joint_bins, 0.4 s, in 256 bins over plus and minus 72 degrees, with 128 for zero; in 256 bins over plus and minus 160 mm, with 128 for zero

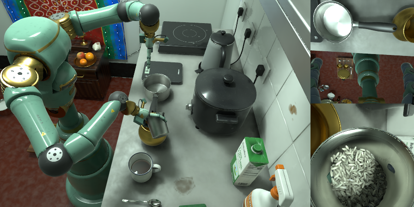R joints 68 52 -78 122 25 -74 76, 456 -145 1079, 77 0 -63, 63 -2 77, 56, tips 0 -34 96, 0 33 97. L joints 97 28 -71 92 -85 111 -24, 404 71 1207, 0 0 -100, 0 -100 0, 83, tips 0 50 96, 0 -49 97. Torso joints 496. Camera 493 -607 1720, -7 66 -75, 99 10 0

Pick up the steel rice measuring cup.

128 127 125 128 122 129 122 126 128 128 128 128 128 128 128 128 128 128 128 128 128 255 128 128 128 128 128 128 128
